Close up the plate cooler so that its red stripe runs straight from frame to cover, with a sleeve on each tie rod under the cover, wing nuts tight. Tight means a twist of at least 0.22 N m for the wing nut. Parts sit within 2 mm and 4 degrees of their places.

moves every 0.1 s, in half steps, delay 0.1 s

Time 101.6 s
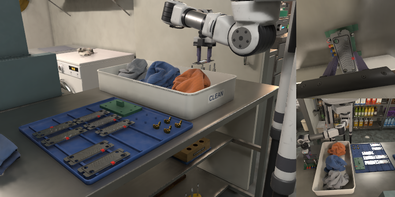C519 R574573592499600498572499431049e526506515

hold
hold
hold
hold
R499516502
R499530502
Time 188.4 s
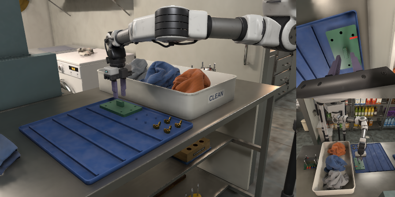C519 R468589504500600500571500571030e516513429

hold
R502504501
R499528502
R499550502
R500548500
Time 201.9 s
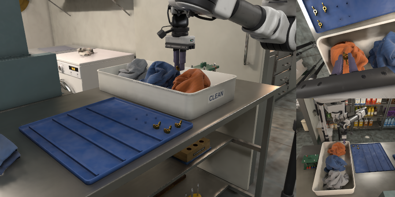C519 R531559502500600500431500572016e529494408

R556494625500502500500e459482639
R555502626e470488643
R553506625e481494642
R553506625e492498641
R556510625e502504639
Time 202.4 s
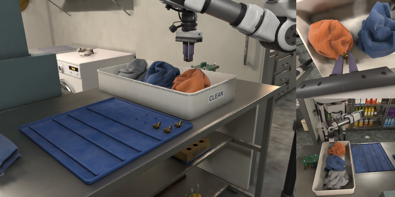C519 R545558534500600499431501573016e519489445

R555510626e512508637
R553510625e523512633
R553510625e532516628
R553510625e541522625
R552510627
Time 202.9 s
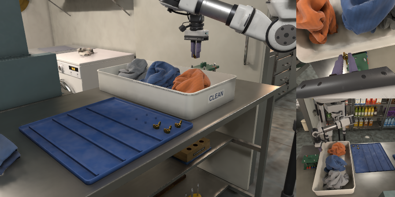C519 R559561567500600499431501573016e523491481

R552514627503500500500
R552520624
R550530620
R545538610
R533544584e565532569
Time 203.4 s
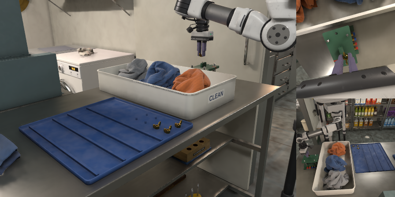C519 R573566599500600499431501573016e539499512

R518542553
R505526522
R496510507
R497502500
hold
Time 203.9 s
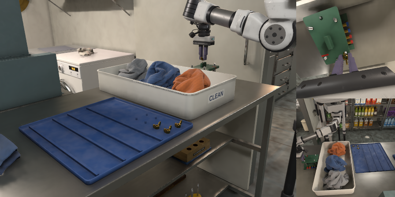C519 R576573608500600500431500573016e549505522

hold
hold
hold
R498502499
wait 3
R500502500
R500508500
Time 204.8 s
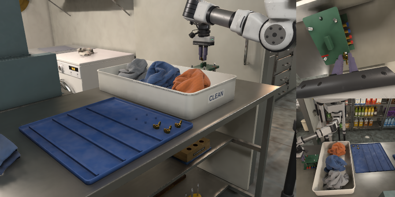C519 R576573608500600500431500573016e549505522

R500514500
R500516500
R500516500
R500516500
R500512500
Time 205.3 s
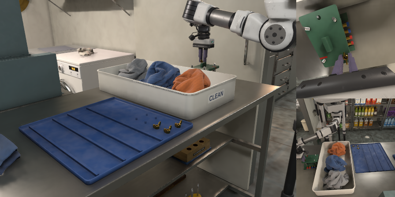C519 R576577608500600500431500573016e548506522

R500508500
hold
hold
R500504500500546500500
R500504500499592502500
R500504500499616502500
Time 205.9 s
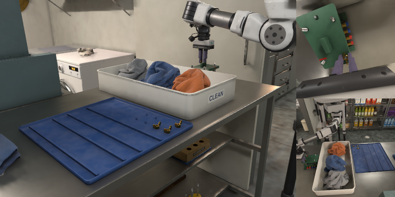C519 R576578608500600500439500580016e548507523

R500504500500616500500
R500504500500616500500
R498504499500618500500
R498504499500618500500
R500504500500618500500
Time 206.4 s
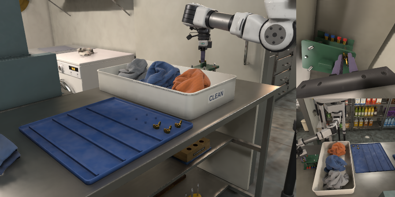C519 R576578608499600500537500593016e548510523

R500504500500616500500
R500504500499610502530
R498504499499572502500
hold
hold
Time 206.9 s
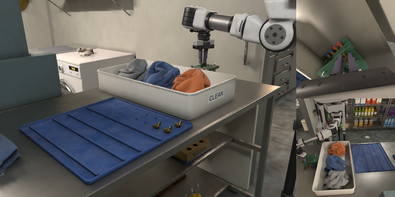C519 R576578608499600500596501528016e547512523

hold
R500500500
hold
hold
R502498501
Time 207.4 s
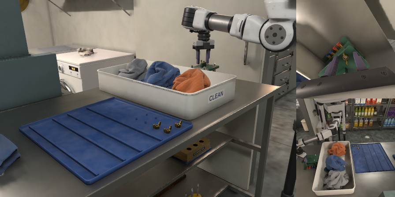C519 R576578608499600500597501526046e547512523

R510488503
R518480507
R517484520
R509494532
R514500533
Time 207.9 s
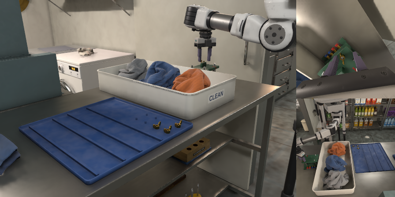C519 R579575611499600500597501526046e550511524

R522500524
R530500508
R535500493501502498500
R534500479
R524500466
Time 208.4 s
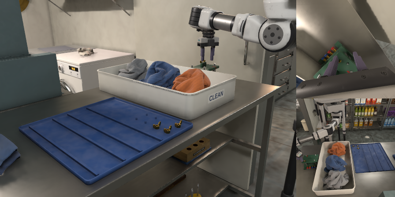C519 R585575614499600500597501525046e556512528

R510500458
R497500458
R482500469
R472502481
R467502498
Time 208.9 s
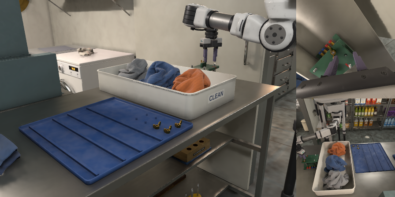C519 R585575605500600501597500525045e548510523

R464502511
R471502528
R480502538
R495500543
R510500538
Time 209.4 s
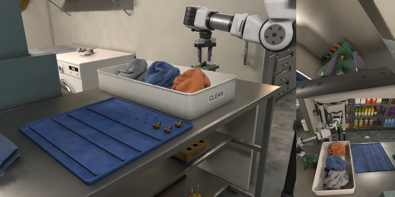C519 R579576610500600500597500525046e549511524

R523500525
R531500513
R535500496
R535502480
R526500467
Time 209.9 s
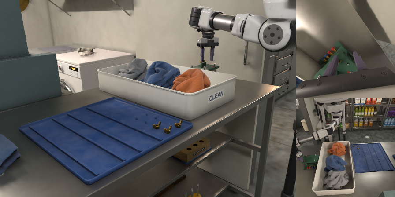C519 R584576614499600500597501525046e556512529

R513500461
R498500459
R483500464
R473500479
R468502494
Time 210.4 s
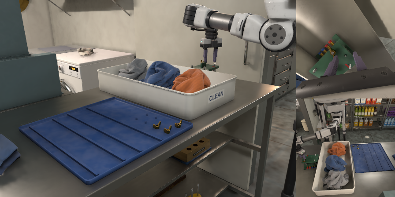C519 R585576605500600501597500525045e547510522

R465502510
R468502525
R479500537
R492500543
R509500539
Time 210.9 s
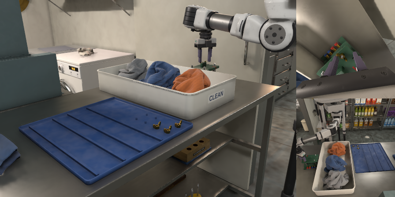C519 R579576610500600500597500525046e549511524

R521502531
R529500515
R534500497
R534500482
R529500469
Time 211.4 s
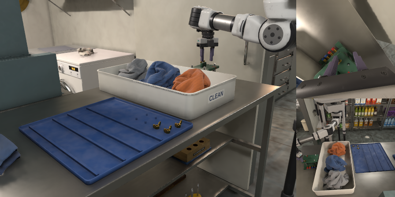C519 R585576614499600500597501525046e555512528

R515500461
R505500457
R486500464
R476500476
R468502491
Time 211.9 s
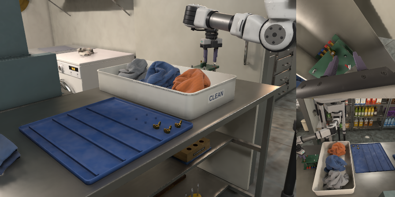C519 R585576606500600501597500525045e549510524

R465502507
R468502522
R476502534
R490500542
R506500542
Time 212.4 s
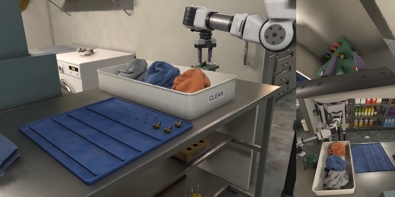C519 R578576609500600499597500525046e548511523

R519500533
R527502518
R533502499
R536500486
R530500471
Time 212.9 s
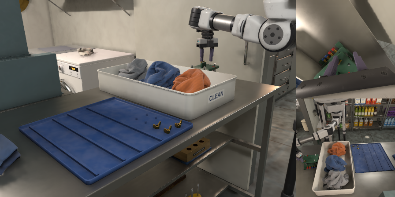C519 R584577614499600500597501525046e555513528

R518500460
R502500457
R492498464
R494488479
R498480493
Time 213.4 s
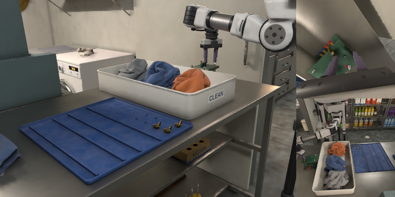C519 R586576606500600500597500525045e549511524

R475482505
R447494512500500500482
R444512516
R463524513
R482526508
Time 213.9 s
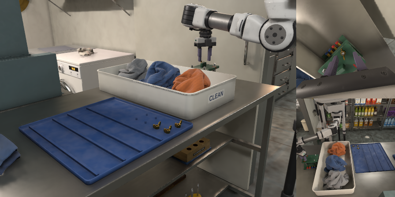C519 R577575607500600500597500525046e547510522

R495520503
R499512502
hold
R500500500
hold
hold
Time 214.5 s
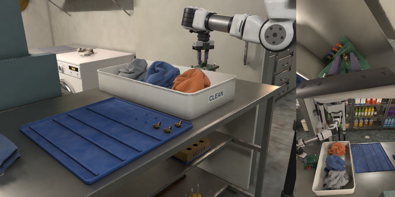C519 R576579608500600500597500525028e547513522

hold
R500500500500500500480
hold
hold
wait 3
R498500499499524502500
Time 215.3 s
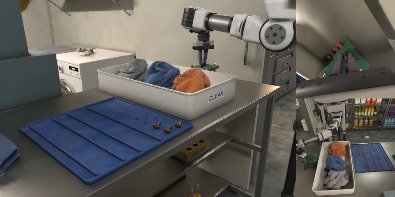C519 R576579608500600500597500525016e547512522

R498500499499568502500
R498500499499602502500
R500500500500616500500
R500500500500616500500
R498500499499616502500
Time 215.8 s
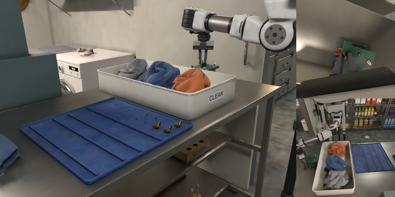C519 R576579608500600500593500464016e547514522

R498500499499614502500
R498500499499612502500
R500500500500600500500
R502500501500586500500
R503500500500568500500
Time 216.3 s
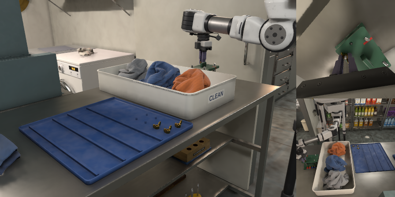C519 R576579608499600500514500401015e546515522

R503500500498552499500
R501500498498534499500
hold
R501500498500506500500
hold
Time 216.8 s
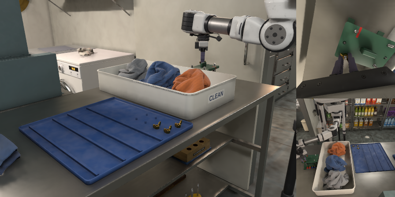C519 R576579608500600500483500401015e546516523

hold
R501500498500502500514
R501500498500502500511
hold
hold
hold
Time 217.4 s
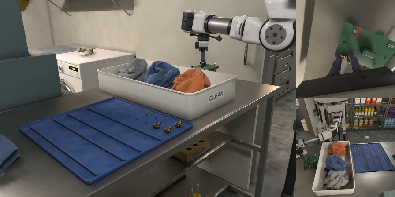C519 R576579608499600500482500402026e546516522

hold
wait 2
R498470496
R493440486500496500500
R480424459500476500500
R465432427500452500500
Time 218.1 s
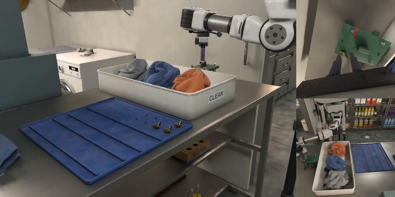C519 R575571606500600500484500401026e545513521

R453448404498432499500
R449466393498422499500
R449478390498420499500
R449488390498418499500
R446494391498418499500
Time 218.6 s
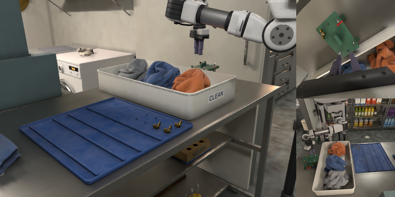C519 R564560581500600500545501411026e529503500

R446494391498418499500
R448496389498418499500
R448496389498418499500
R448496389498418499500
R448496389497420500500
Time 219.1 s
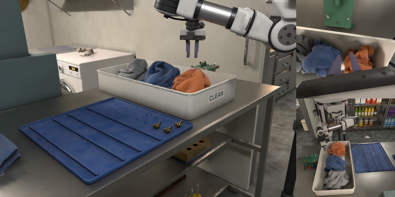C519 R550559553500600501593500464026e519496471

R448496389497420500500e493492376
R448496389500420500500e496516375
R446496391500418500500e506514373
R446496391500418500500
R446500391498420499500
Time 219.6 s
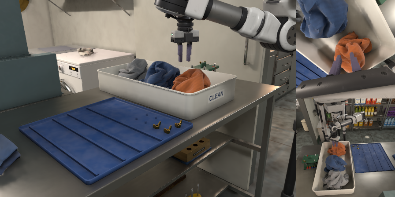C519 R537557524500600501594500535026e518495438

R448508392498420499500
R449518393498420499500
R449526393499420502500
R450534396499420502500
R451542397500420500500
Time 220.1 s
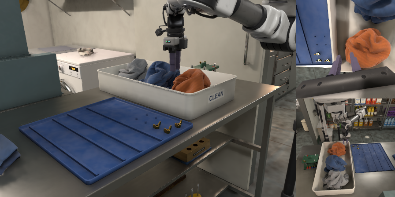C519 R524561496500600500547500588026e530492408

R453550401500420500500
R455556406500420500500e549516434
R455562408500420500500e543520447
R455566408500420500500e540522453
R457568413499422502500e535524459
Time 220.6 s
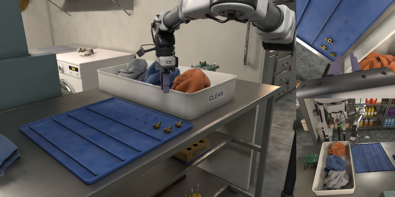C519 R512576471500600501476499597026e544495389

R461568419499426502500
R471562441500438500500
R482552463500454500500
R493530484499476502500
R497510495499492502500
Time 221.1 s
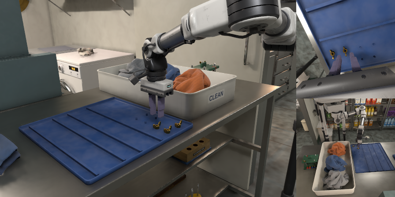C519 R505591455500600500429500570026e550502382

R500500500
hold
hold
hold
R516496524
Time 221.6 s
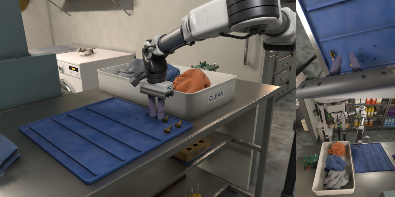C519 R505592454500600500428500570026e550502382

R531492547500498500500
R537496555
R532504546500498500500
R519506527
hold
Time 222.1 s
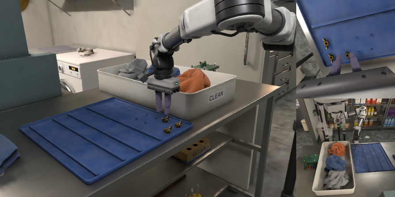C519 R512592465499600500427500569026e545501386

R502500501
hold
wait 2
R503512508
R508526515
R507540514
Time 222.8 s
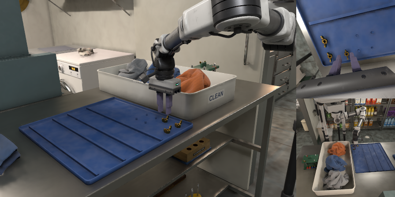C519 R513593467500600500427500569026e544502387

R503544505
R500536500
R498522499
hold
R500502500
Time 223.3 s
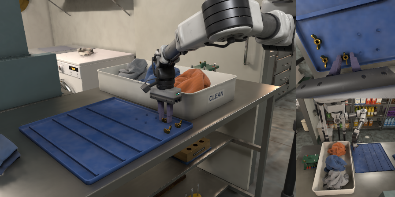C519 R513602468500600500427500569026e541507389

hold
R500500500500500500481
hold
hold
hold
hold
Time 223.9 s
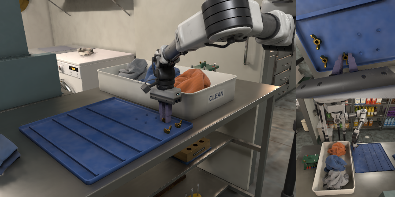C519 R513602468500600500427500569016e540507389

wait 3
R500470500
R502436501
R506402508
R514386520
R527390545498502499500e500458516
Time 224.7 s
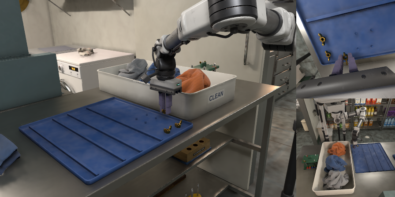C519 R514590468499600500427499569016e543500388

R540404566498504499500e478490523
R552420584500506500500e461492545
R560430593501508498500e449494562
R563440599501508498500e439502580
R562450603501508498500e439494593
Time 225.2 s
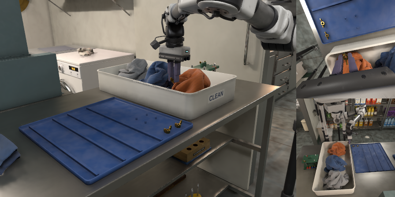C519 R524566486499600500430499571016e538494397

R563466607500506500500e443480609
R568480611500506500500
R571492611501508498500
R568500611501508498500e455516632
R569506610500508500500e459530639
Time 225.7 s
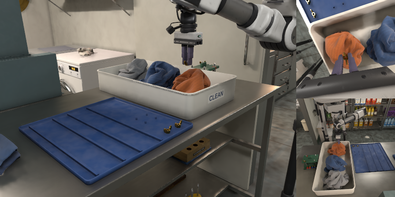C519 R541558514500600500435500576016e523489425

R568512611500506500500e477518644
R568514611502506501500e495502638
R569516610503508500500
R566518610503508500500
R566520610501508498500
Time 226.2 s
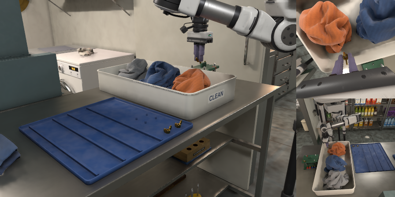C519 R558561542500600499440500580016e518493462

R568522611500506500500
R568522611502506501500
R566522610503508500500e550528617
R565522609503508500500e555534608
R563524607503506500500e567520603
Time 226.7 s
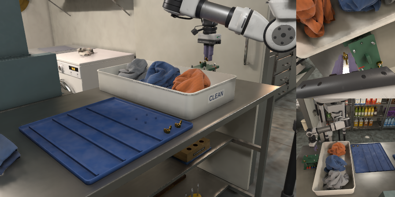C519 R576566571500600499445500584016e528497495

R560524602502506501500e572512591
R546522582502506501500
R531520556
R512514529
hold
